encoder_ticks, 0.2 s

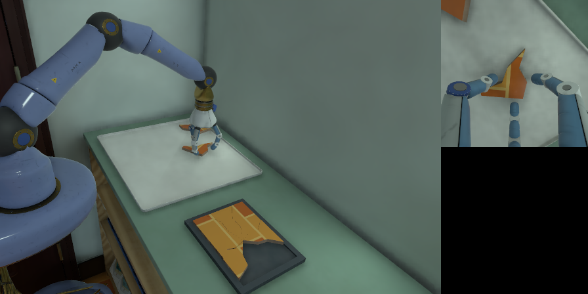R joints -28 52 -32 79 30 58 74, 610 79 27, 0 0 -100, 10 -99 0, 65, tips 0 -40 147, 35 20 146, -35 20 146. Torso joints 480. Base. Camera 83 -787 616, 50 71 -50, 84 -54 8
1733,2639,1679,2943,2389,2707,2885,65,0,-40,147,35,20,146,-35,20,146,480,0,0,2048

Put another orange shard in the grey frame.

1735,2642,1681,2943,2390,2703,2884,64,0,-41,147,35,20,146,-35,20,146,480,0,0,2048
